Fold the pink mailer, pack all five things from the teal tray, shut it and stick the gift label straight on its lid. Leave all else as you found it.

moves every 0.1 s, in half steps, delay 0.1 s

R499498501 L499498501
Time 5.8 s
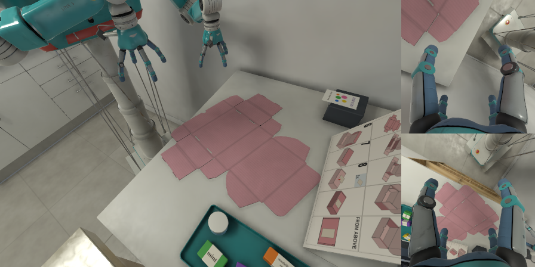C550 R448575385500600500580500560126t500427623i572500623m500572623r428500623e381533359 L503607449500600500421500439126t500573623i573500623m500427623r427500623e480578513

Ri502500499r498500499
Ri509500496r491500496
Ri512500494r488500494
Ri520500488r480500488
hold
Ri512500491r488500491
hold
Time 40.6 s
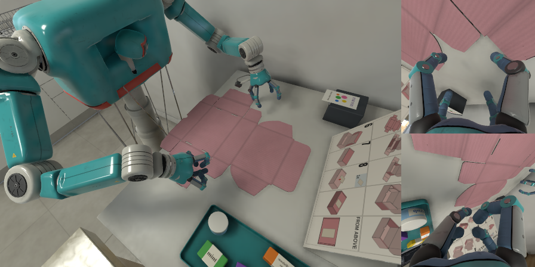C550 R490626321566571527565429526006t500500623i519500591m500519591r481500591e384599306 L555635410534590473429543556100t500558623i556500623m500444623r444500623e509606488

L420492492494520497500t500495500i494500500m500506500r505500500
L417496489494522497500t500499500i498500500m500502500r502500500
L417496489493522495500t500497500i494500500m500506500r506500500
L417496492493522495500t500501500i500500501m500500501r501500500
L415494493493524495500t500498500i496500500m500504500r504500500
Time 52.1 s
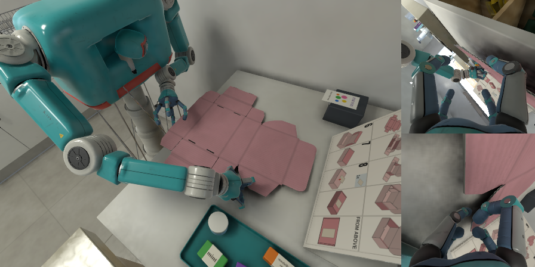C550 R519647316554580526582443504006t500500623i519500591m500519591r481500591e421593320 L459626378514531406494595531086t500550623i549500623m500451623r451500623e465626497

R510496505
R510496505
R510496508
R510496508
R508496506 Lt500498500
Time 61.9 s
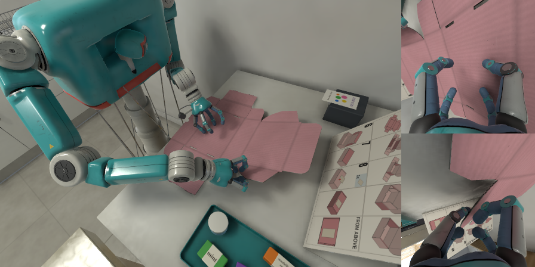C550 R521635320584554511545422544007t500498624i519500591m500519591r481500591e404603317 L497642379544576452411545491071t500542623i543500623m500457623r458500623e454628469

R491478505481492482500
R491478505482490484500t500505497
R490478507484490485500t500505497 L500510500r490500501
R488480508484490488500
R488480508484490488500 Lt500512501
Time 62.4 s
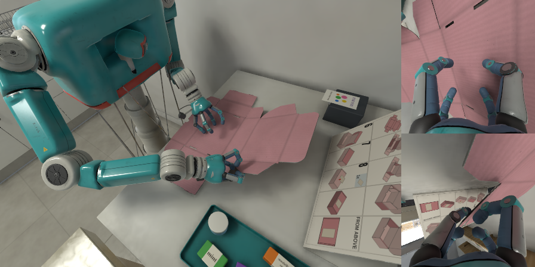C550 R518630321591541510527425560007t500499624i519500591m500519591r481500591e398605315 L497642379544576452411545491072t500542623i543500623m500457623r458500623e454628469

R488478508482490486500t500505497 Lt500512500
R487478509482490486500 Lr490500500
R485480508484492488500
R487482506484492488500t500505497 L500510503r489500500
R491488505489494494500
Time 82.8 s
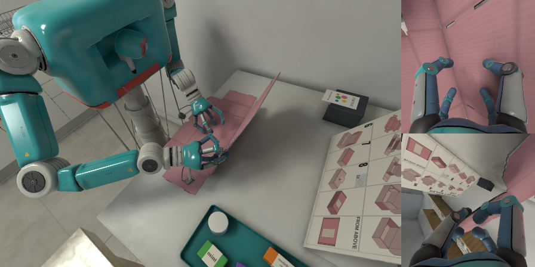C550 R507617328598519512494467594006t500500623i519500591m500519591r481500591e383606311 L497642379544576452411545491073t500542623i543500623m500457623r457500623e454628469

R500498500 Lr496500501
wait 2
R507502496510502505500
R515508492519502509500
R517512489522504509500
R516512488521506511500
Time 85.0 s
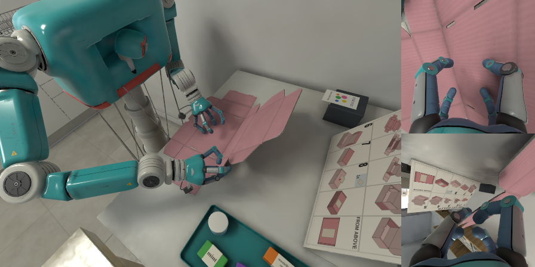C550 R507623319594530516503447585005t500500623i519500591m500519591r481500591e386596303 L497642379544576452411546491072t500542623i543500623m500457623r457500623e454628468

R489520499489482515500
R487520501489480515500
R489520502491480517500
R489520499491482517500
R489522499489482515500e568404500 Lt500506501
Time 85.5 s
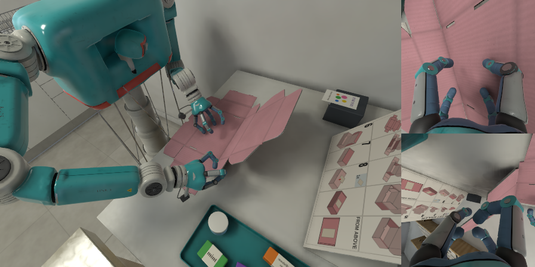C550 R504629320585544528494455589005t500500623i519500591m500519591r481500591e395572293 L497642379544576452411545491072t500542623i543500623m500457623r457500623e454628469

R486522499488482516500
R486522499488482516500
R487524501489480518500 Lt500506500r496500501
R489522502491480517500
R487520501489480515500
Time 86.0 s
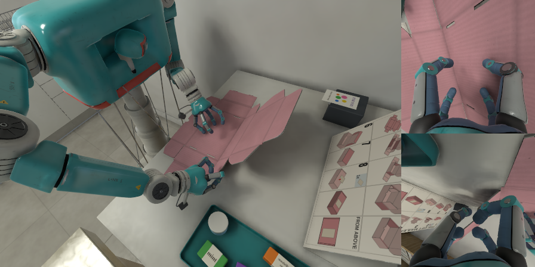C550 R500636320572559537484462591005t500500623i519500591m500519591r481500591e412552296 L497642379544576452411545491072t500542623i543500623m500457623r457500623e454627469

R487520501488482516500
R490520501488482516500
R490518504489482515500e534490526
R493510501
R497502500498496504500
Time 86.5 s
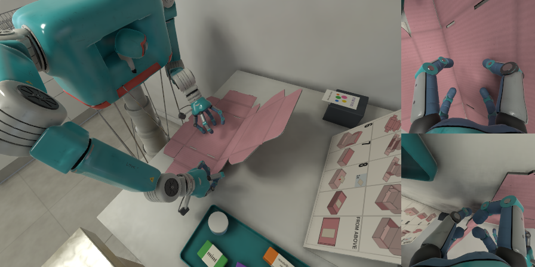C550 R497642320557571541474468591005t500500623i519500591m500519591r481500591e424545303 L497642379544576452411546491073t500543623i543500623m500457623r457500623e453627469

Lt500506501
R501496501500500500500 Lr495500501
R501498501
R505500509
R511502515
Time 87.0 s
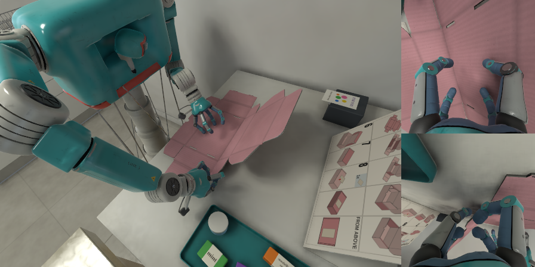C550 R497643321556572542473468591005t500500623i519500591m500519591r481500591e425545304 L497642379544576452411546491072t500542623i543500623m500457623r457500623e453627469

R515502519e503510503
R513500520
R512500519
R513498518
R502496514503498494500
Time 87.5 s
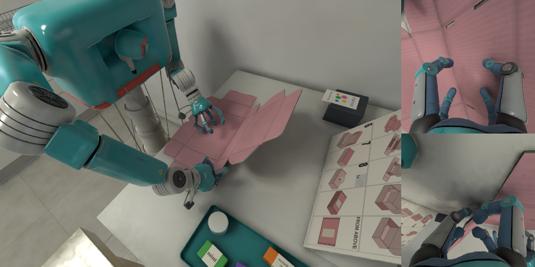C550 R500644326556572542473468591005t500500623i519500591m500519591r481500591e427547306 L497642379544576452411545491073t500542623i543500623m500457623r457500623e454628468

R490490507506496492500
R484488504508494490500
R484486506508494490500
R484486506508494490500
R484486506506496489500
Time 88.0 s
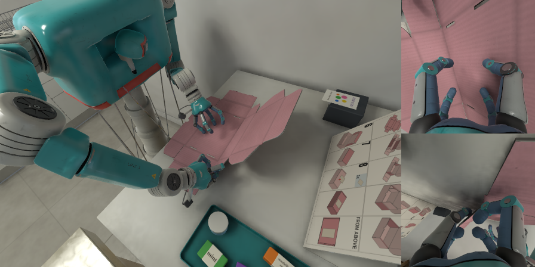C550 R498641328559565548467465588006t500500623i519500591m500519591r481500591e422549302 L497642379544576452411545491073t500542623i543500623m500457623r457500623e454628468

R487488509502496487500
R487490512498496483500t500501499
R487490512494496481500
R488492511492498483500
R488492511494498481500
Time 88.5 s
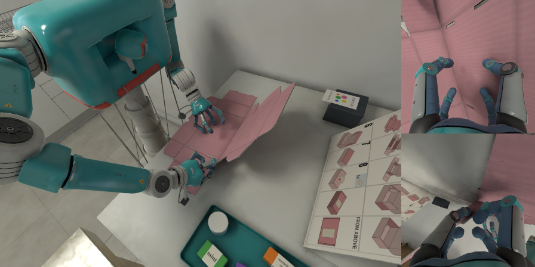C550 R494639331567556549459473587007t500499624i519500591m500519591r481500591e410555295 L497642379544576452411545491072t500542623i543500623m500457623r457500623e454628468

R488492511494496481500t500502499
R492490512497490481500t500503499
R495490515501484483500
R496490517504482483500t500503498
R498490518504482483500 Lr494500500
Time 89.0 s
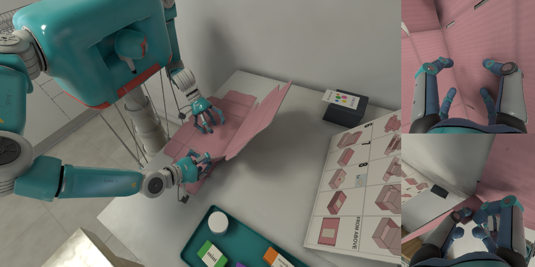C550 R492637334570547554448482584006t500500624i519500591m500519591r481500591e404561293 L497642379544576452411546491072t500542623i543500623m500457623r457500623e454628468

R501488518499488493500
R502488520497494503500
R503486521495498507500 Lt500507500
R506486522494498508500
R509488519493498507500t500501500
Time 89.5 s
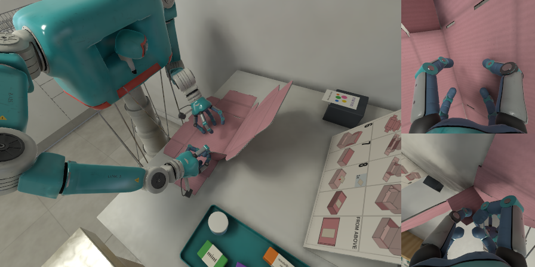C550 R492635339567546558441484579005t500501622i519500591m500519591r481500591e406560294 L497642379544576452411545491072t500542623i543500623m500457623r457500623e454628468

R512490519494500505500
R512490519494500503500
R512490519494498503500
R516494518496498501500t500499500
R520496519496500501500
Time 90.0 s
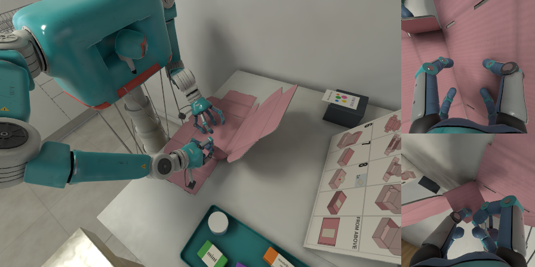C550 R495633344564552556441487580005t500501623i519500591m500519591r481500591e411556295 L497642379544576452411546491073t500543623i543500623m500457623r457500623e454628468

R519496518
R518496516499500501500 Lt500506501r494500501
R519498515t500500501
R522502512
R522504512501502501500
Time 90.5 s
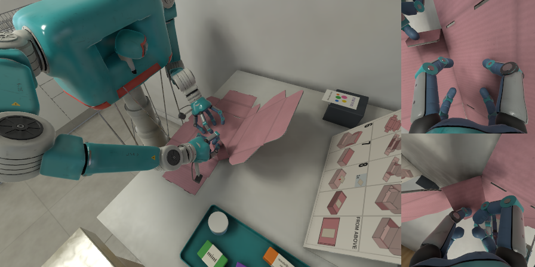C550 R501633349564554556441488580005t500500623i519500591m500519591r481500591e417556299 L497642379544576452411546491073t500542623i543500623m500457623r457500623e454628468

R521504511
R519504509t500499500
R517504506
R515506505501500501500
R515506505
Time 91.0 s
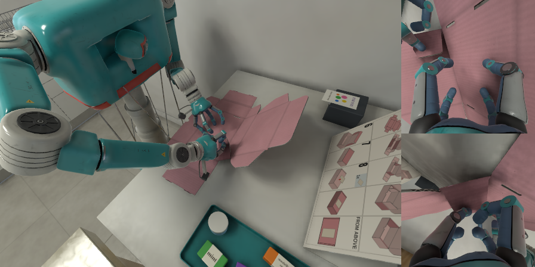C550 R506635351564554555442487580005t500500623i519500591m500519591r481500591e421558302 L497642379544576452411546491073t500542623i543500623m500457623r457500623e454628468

hold
Lr494500501
hold
Rt500499500
hold
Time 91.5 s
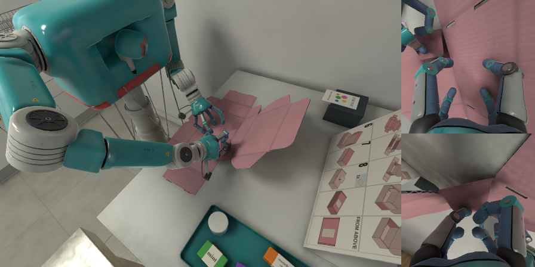C550 R507636352563554556442486580006t500500623i519500591m500519591r481500591e423558304 L497642379544576452411546491073t500542623i543500623m500457623r457500623e454628468

hold
R486492494t500499501
R469486487497500500500
R463484483t500499501 Lt500506501
R464484481
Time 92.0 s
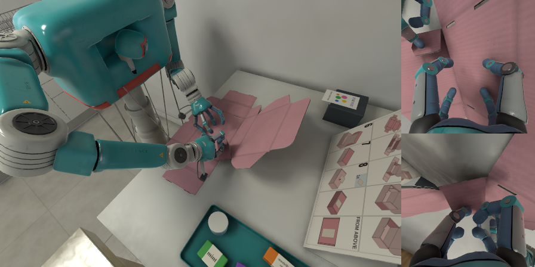C550 R503634350563554555442487580006t500500623i519500591m500519591r481500591e420557301 L497642379544576452411546491073t500542623i543500623m500457623r457500623e454628468

R463492477507506505500
R460500474514512509500t500501500e468494480
R460502474519514512500e468494483
R463500474518516514500
R463500477516518515500
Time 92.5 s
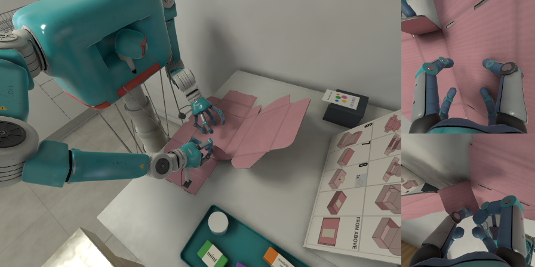C550 R492633343565553554452473584006t500500624i519500591m500519591r481500591e408555294 L497642379544576452411545491073t500542623i543500623m500457623r457500623e454627469

R464498481516518518500
R468492483515518519500
R468490483515520519500
R467492484513520518500
R465492486513518518500
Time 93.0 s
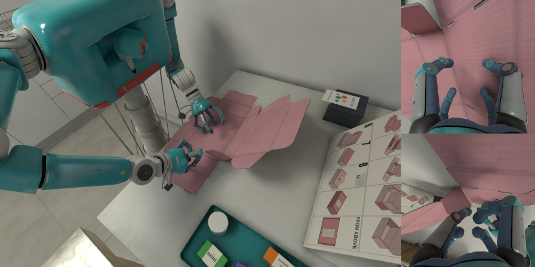C550 R483633338565556551472456585006t500500624i519500591m500519591r481500591e402552291 L497642379544576452411545491072t500542623i543500623m500457623r457500623e454627469

R465492489515518519500
R467492487515520519500
R465492486515520519500
R468492486513518518500
R482494492508510509500
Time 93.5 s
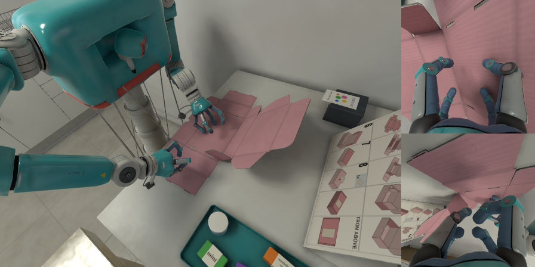C550 R473631334564561547496442581006t500500624i519500591m500519591r481500591e394547289 L497642379544576452411546491072t500542623i543500623m500457623r457500623e454627469

R494498497503504503500
hold
hold
R486500521501506504500 L506494497t500506500
R471502540502516509500 L512478495503500500500
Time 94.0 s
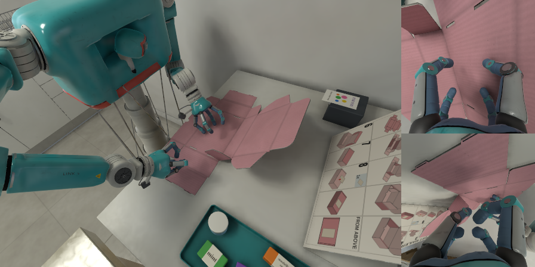C550 R472631334564562546501440580006t500500624i519500591m500519591r481500591e392546288 L497642379544576452411545491073t500543623i543500623m500457623r457500623e454627469

R463502542502520511500 L516464491r495500500
R461500538501518510500 L519458491t500498500r503500499
R467500541500518508500 L530464489t500496500r505500499
R468502542501520510500 L539472483t500495500
R467502544501520510500 L540474482
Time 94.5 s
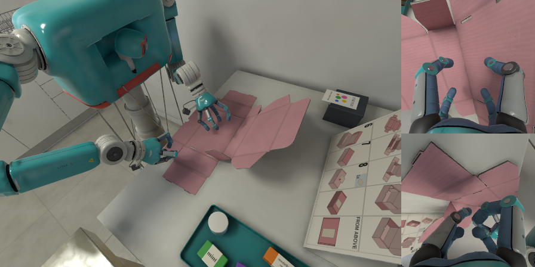C550 R461633346564568534523440576006t500500624i519500591m500519591r481500591e372570290 L505633376544577453411545492075t500545623i543500623m500457623r456500623e460625461

R470504544501520510500 L537474485
R468504545501520510500 L537476488
R467504547501520510500 L536476486e535494479
R474506551501522510500 L536476486
R481508556501522510500 L537476488
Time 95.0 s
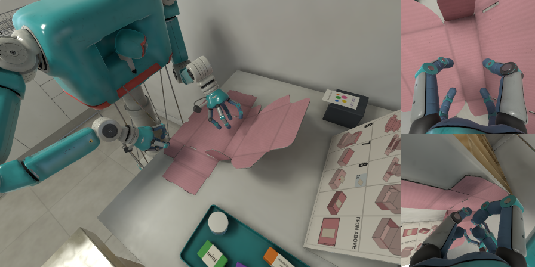C550 R454635357563574524541442571006t500500624i519500591m500519591r481500591e368583294 L514628372544577453411545492073t500543623i543500623m500457623r456500623e466623455

R490506558501520507500 L537474488
R495508556500520506500 L535474487
R496508558500520506500 L539474486
R496508561500522506500 L543474485
R496508558500520506500e537560564 L540480485
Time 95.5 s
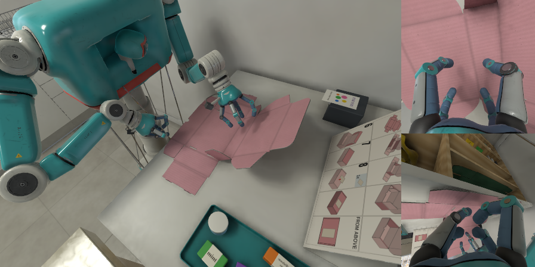C550 R452638374562578511559445559006t500500624i519500591m500519591r481500591e376606311 L526622367544577453411545492073t500543623i543500623m500457623r456500623e476618448

R498508554500518506500e534548561 L533490486
R502522541498512504500 L532506487
R504540529 L527518488
R502532514 L517516492
hold
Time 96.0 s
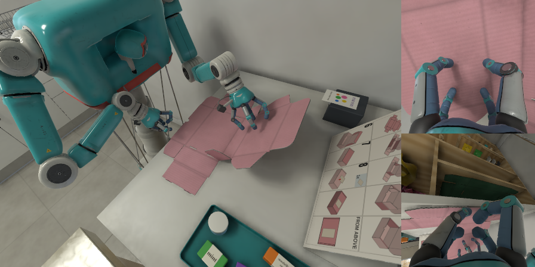C550 R452645383560580505566447554006t500500624i519500591m500519591r481500591e380615322 L534624364544577453411545492073t500543623i543500623m500457623r456500623e481616446

hold
hold
L501500499
L503502497
L504504496
L504504496
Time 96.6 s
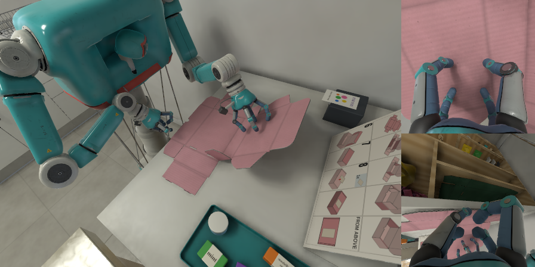C550 R452645383560580505566447554006t500500624i519500591m500519591r481500591e380615322 L535625363544577453411545492073t500543623i543500623m500457623r456500623e481616446

L503504497
L503504497
L506504497
L506502497
L504502496
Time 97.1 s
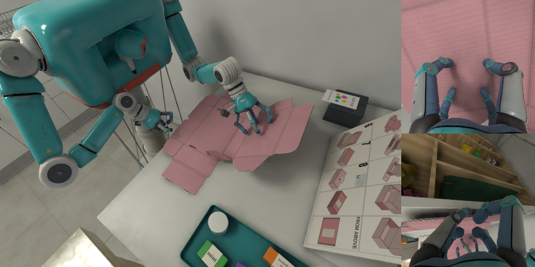C550 R452645383560580505566447554006t500500624i519500591m500519591r481500591e380615322 L537627362544577453411545492073t500543623i543500623m500457623r456500623e482615445

L504502496
L504502496
L506502497
hold
L500498500
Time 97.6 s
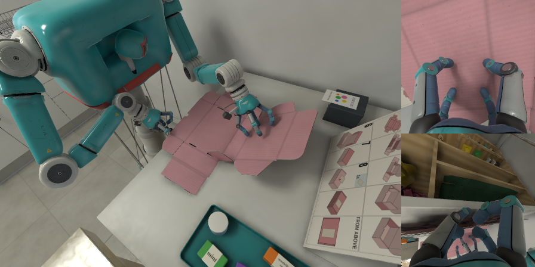C550 R452645383560580505566447554006t500500624i519500591m500519591r481500591e380615322 L538628361544577453411545492073t500543623i543500623m500457623r456500623e482615445

hold
hold
R504494499503500500500
R507492496
R510492496
R514496498
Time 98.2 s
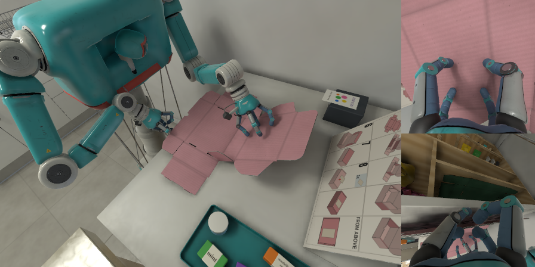C550 R453645383560580506566447553006t500500624i519500591m500519591r481500591e380614321 L538628361544577453411545492073t500543623i543500623m500457623r456500623e482615445

R517496498
R516496496
R514496495
R514496498
R514496498
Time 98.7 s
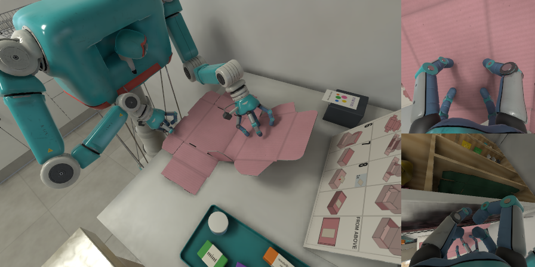C550 R458645382560580506566447553006t500500624i519500591m500519591r481500591e384614321 L538628361544577453411545492073t500543623i543500623m500457623r457500623e482615445

R516496496
R516496496
R514498498
R508498500
hold
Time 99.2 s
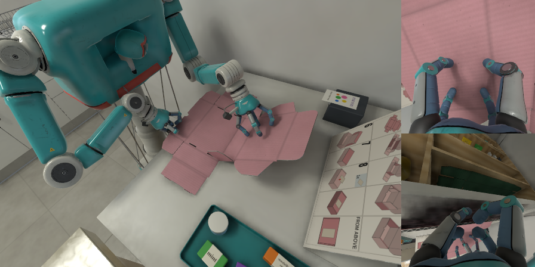C550 R462645381560580506566447553006t500500624i519500591m500519591r481500591e386613321 L538628361544577453411545492073t500543623i543500623m500457623r457500623e482615445

hold
hold
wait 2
R497498500
hold
hold
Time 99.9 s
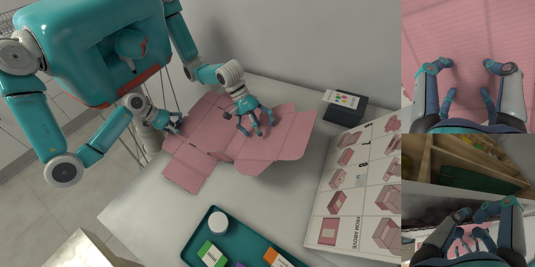C550 R462645381560580506566447553006t500500624i519500591m500519591r481500591e386613321 L538628361544577453411545492073t500543623i543500623m500457623r457500623e482615445

R499496501
hold
L499496501
L496492504
L491486505
L490484507
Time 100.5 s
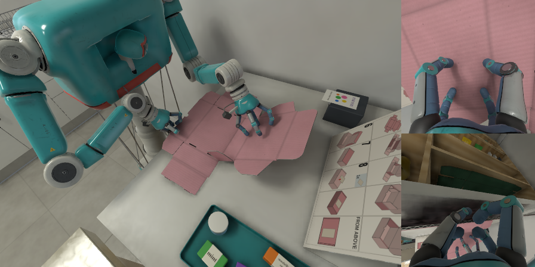C550 R462645381560580506566447553006t500500624i519500591m500519591r481500591e386613321 L537627362544577453411546492073t500543623i543500623m500457623r457500623e482615445

L490486507
L490486507
L485486508500500503500t500497500i497500500m500504500r504500500
L471492513498496513500t500494499i491500499m500509499r509500499
L460502518499492523500t500497500i497500500m500503500r503500500
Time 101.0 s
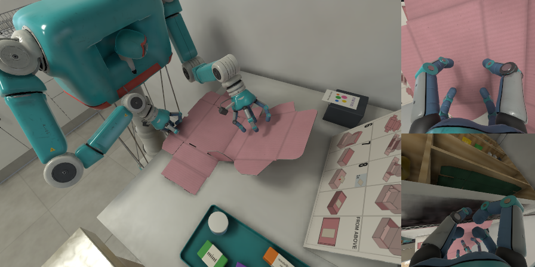C550 R462645381560580506566447553006t500500624i519500591m500519591r481500591e386613321 L534625364542577453411544491070t500542623i542500623m500458623r458500623e481616445

L455506522499490528500i498500500m500502500r502500500e488506505
L456506524500488530500t500491499i488500498m500512498r512500498e499506511
L456508524500488530500t500497500i497500500m500503500r503500500e491508508
L454508521500490530500t500495500i495500500m500505500r504500500e488508508
L452506522500490530500t500496500i498500501m500502501r502500501e492508512
